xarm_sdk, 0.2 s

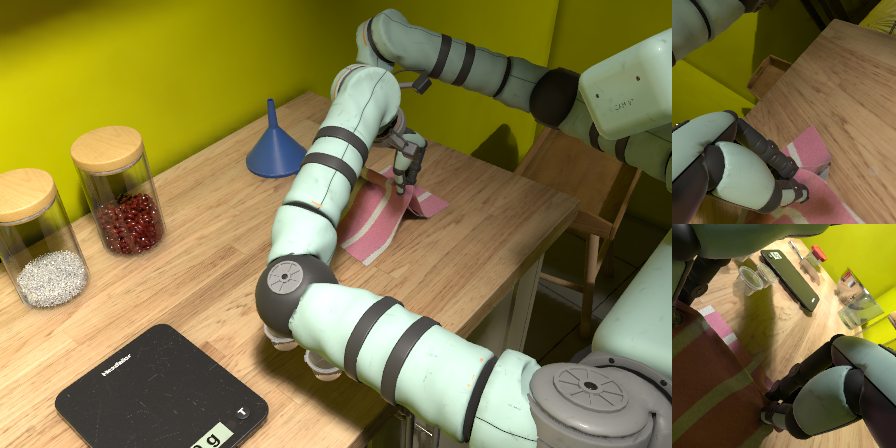R 618 -59 76, 0 9 -100, -3 100 9, 0, tips 14 31 105, 18 42 106, 3 40 105. L 511 -66 78, 0 9 -100, -3 100 9, 0, tips 12 -30 105, 18 -42 106, 4 -42 106. Camera 43 587 666, 53 -56 -64, -75 -66 -4
right.set_servo_cartesian([618.3, -59.2, 75.9, 174.7, 0.3, -178.1])
right.set_gripper_position(0)
right.move_thumb(13.6, 30.9, 104.6)
right.move_index(18.1, 42.2, 105.5)
right.move_middle(3.0, 39.8, 104.7)
left.set_servo_cartesian([510.6, -66.1, 77.9, 174.9, 0.2, -178.1])
left.set_gripper_position(0)
left.move_thumb(12.3, -29.9, 105.4)
left.move_index(17.7, -42.2, 105.5)
left.move_middle(3.7, -42.0, 106.4)

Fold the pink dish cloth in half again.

right.set_servo_cartesian([617.8, -31.4, 100.4, 169.6, -0.1, -178.1])
right.move_thumb(17.7, 64.5, 86.6)
right.move_index(14.7, 19.4, 92.3)
right.move_middle(4.6, 30.2, 98.7)
left.set_servo_cartesian([510.9, -39.0, 102.5, 170.0, 0.3, -178.1])
left.set_gripper_position(5)
left.move_thumb(16.9, -66.8, 86.1)
left.move_index(15.2, -19.6, 93.5)
left.move_middle(4.3, -28.4, 98.5)
